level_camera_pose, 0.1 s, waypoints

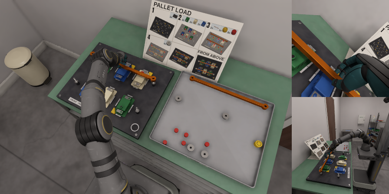R -174 778 563, -2 100 1, 48 1 88, 11, tips 12 29 104, 20 52 105, 5 52 105. Base. Camera 869, -6 90 44, 100 7 0
R456694391498600501548501588011t500500500i500500500m500500500 B500500500

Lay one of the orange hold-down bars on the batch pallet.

R456695391496600501548501588000t501505498i499498500m500497499 B500499500
